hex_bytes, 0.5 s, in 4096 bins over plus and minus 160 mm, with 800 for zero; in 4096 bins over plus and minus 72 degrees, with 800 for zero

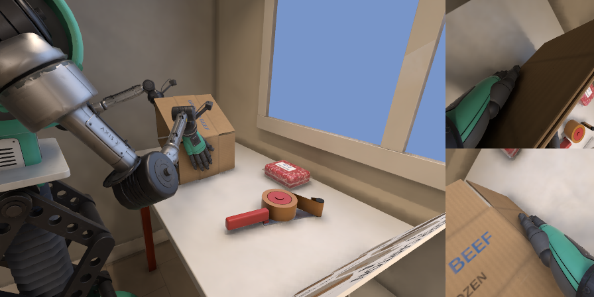R -118 303 863, -34 42 84, 57 80 -17, 30, tips 57 103 74, 27 143 96, 4 154 102, -18 145 97, -40 123 85. L -170 246 940, 66 42 -62, -5 -80 -59, 25, tips 56 -103 74, 24 -134 107, 5 -153 102, -18 -145 97, -40 -123 85. Base. Camera 435, 0 34 94, 100 -1 0

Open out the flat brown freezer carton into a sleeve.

8098017D7800800800B117EE7FD7FC8008008008008008007FF7FC8118008008006644528A4800800800BAB7F47F37FF81A7B87BA800800800800800800800800800800800800
